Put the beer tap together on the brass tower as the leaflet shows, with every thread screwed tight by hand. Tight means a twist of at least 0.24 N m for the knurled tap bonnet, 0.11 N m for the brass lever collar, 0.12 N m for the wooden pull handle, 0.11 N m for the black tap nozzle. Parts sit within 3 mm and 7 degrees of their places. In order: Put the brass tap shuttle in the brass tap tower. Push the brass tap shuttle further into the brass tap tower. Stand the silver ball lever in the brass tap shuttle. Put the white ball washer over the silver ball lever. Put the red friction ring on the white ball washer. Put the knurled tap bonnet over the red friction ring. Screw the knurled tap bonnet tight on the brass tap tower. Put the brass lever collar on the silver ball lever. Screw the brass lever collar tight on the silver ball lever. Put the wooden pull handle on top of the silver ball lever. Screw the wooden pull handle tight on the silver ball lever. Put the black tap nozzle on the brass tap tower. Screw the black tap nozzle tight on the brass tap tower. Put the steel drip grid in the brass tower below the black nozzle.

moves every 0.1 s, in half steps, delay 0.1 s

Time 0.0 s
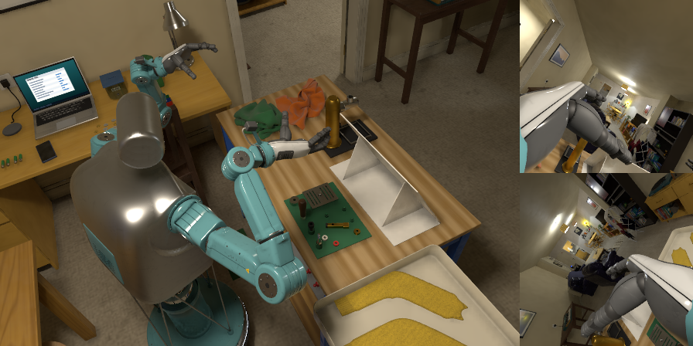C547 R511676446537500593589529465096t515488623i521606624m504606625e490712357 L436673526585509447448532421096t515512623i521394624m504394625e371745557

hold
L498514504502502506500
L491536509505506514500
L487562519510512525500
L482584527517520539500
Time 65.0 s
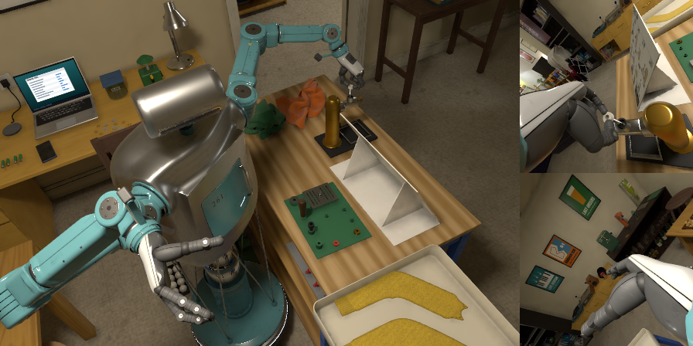C547 R466648325599500485486529405096t515488623i521606624m504606625e364675334 L561743568500600502418499558006t517468607i518440608m506455563e474685573

L500508502
L500514500
L500522498
L500530500
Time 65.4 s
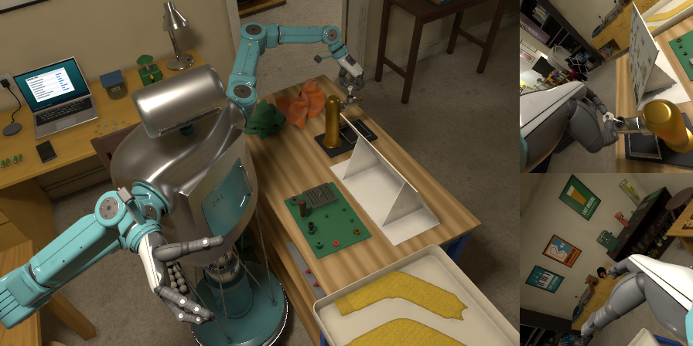C547 R466648325599500485486529405096t515488623i521606624m504606625e364675334 L561745569500600502418499558006t517468607i518440608m506455563e474686573

L500534500
L500534500
L500524500
L500512500
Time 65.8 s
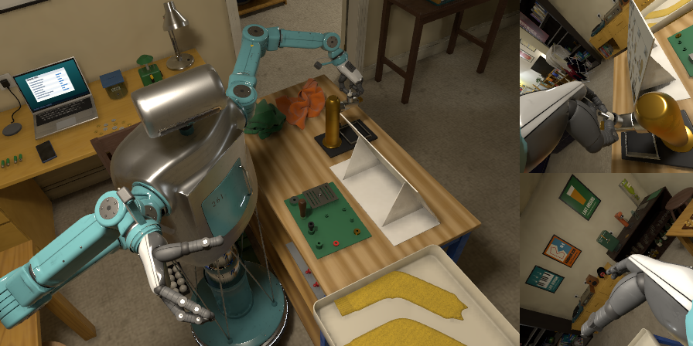C547 R466648325599500485486529405096t515488623i521606624m504606625e364675334 L561752569500600502418499558006t517468607i518440608m506455563e474688574

hold
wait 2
Lt500499499i501503498
L500500500500498500500t500501500i500501500
Li500499500
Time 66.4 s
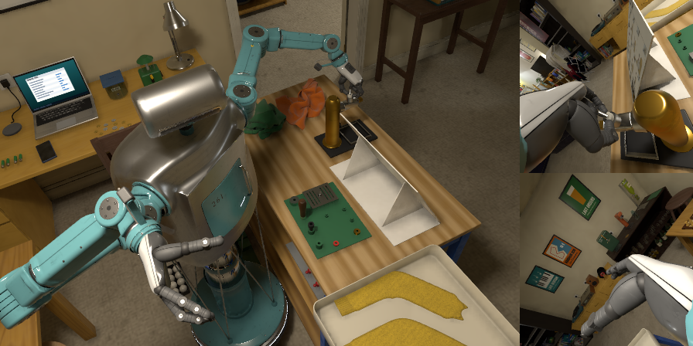C547 R466648325599500485486529405096t515488623i521606624m504606625e364675334 L561752569500600502418499558006t517468607i518440608m506455563e475688574

Lt500502500i500498500
Lt500502500i500497500
Lt500503500i500497500
Lt500507501i499493500m500501504
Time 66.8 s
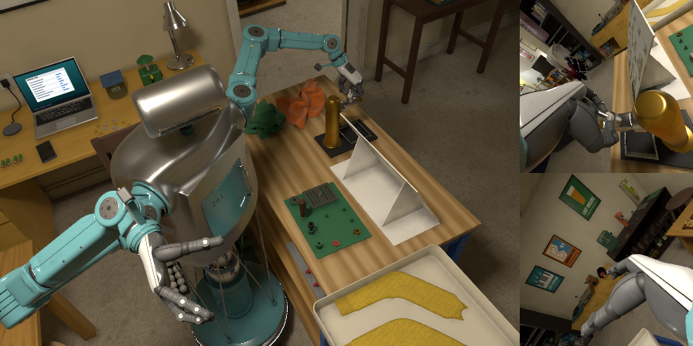C547 R466648325599500485486529405096t515488623i521606624m504606625e364675334 L561752569500600502418499557009t517470607i518438608m506455563e475688574

Lt500505500i499494499m500502507
Lm500502507
Lm500500506
L500492500t500499499i500501500m500499505
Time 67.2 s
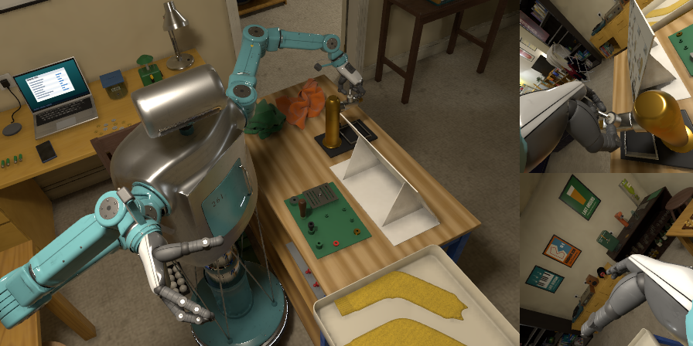C547 R466648325599500485486529405096t515488623i521606624m504606625e364675334 L561752569500600502418499557017t517476607i517431608m506457569e475688574

L500470500i500501500
L498448498
L499434492
L494432475500502504500
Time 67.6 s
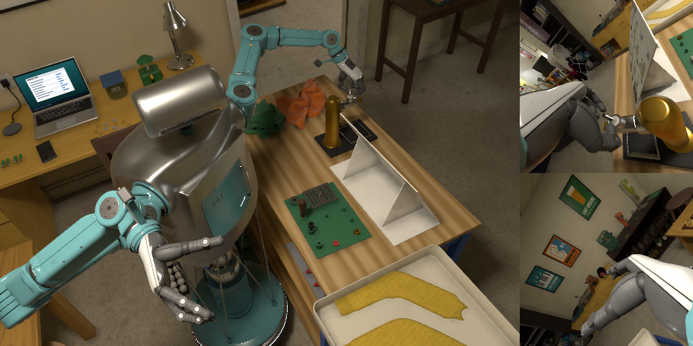C547 R466648325599500485486529405096t515488623i521606624m504606625e364675334 L561747568500600502418499557016t517475606i517432607m506457574e473686574

L488440445499502508500
L482454418499502510500
L477466404499502512500
L475478398499502512500
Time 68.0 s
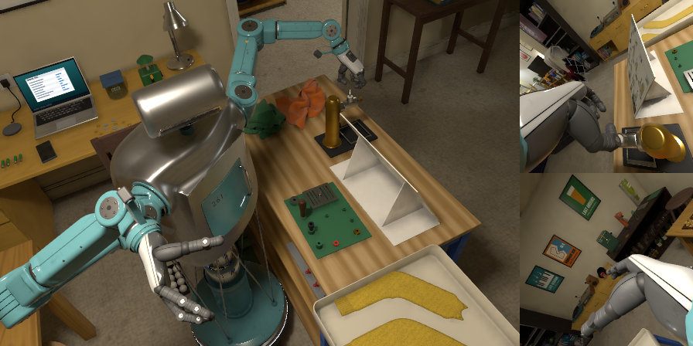C547 R466648325599500485486529405096t515488623i521606624m504606625e364675334 L558734558495600502419495558016t517475606i517432607m506457574e472681573

L478488394497502514500
L480494392497502514500
L482502392497504514500
L484508393497504514500
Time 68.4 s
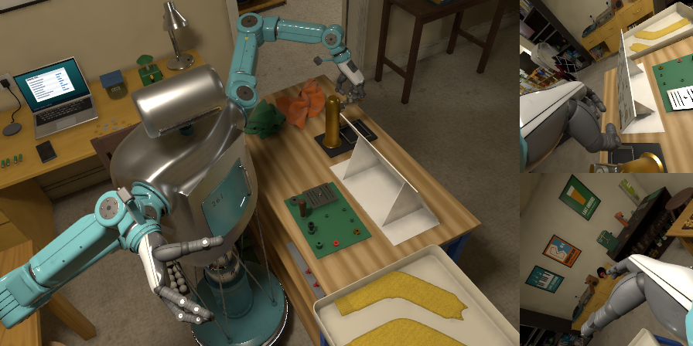C547 R466648325599500485486529405096t515488623i521606624m504606625e364675334 L553731535486599501420488559016t517475606i517432607m506457574e474676571

L488514393497502512500
L490520393497502510500
L494526393497502508500
L496532395498504506500
